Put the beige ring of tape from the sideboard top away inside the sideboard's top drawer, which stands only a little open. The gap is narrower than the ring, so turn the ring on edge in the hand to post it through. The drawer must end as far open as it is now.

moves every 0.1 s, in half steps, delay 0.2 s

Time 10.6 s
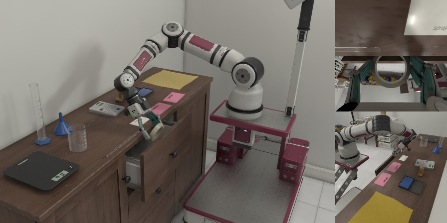C526 R486689587551581473545501589090e506603665

hold
hold
hold
hold
R500496500
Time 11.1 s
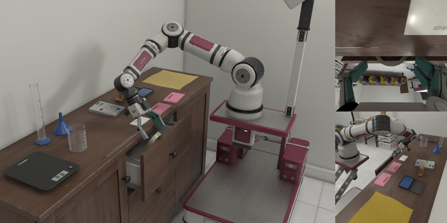C526 R486689587551581473545501589120e506603665

R498490501
R497478502
R492460506
R487438510
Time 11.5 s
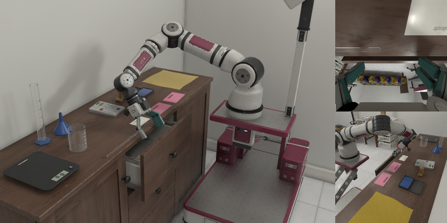C526 R486689587551581473545501589120e506603665

R484422509
R484416509e513484510
R486430508e508502514
R492450509499500498500e504502509
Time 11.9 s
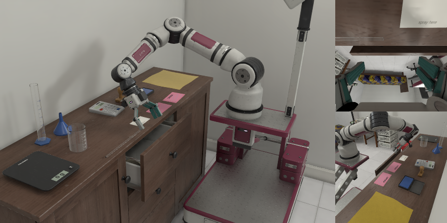C526 R483677588551582473546501589120e508597665

R496472505
hold
hold
hold
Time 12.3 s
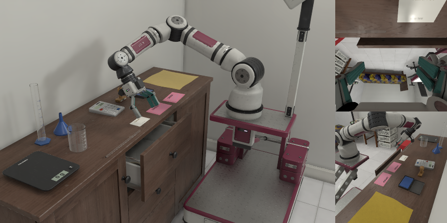C526 R480666590551581473546501589120e510596667

hold
hold
hold
hold
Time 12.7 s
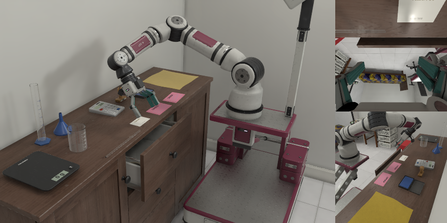C526 R480666590552581473545501589120e510596667

hold
hold
hold
hold
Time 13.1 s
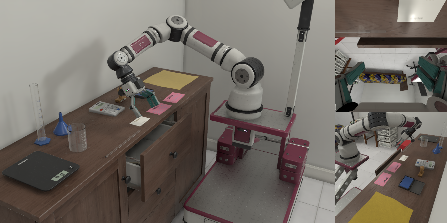C526 R480666590552581473545501589120e510596667

done
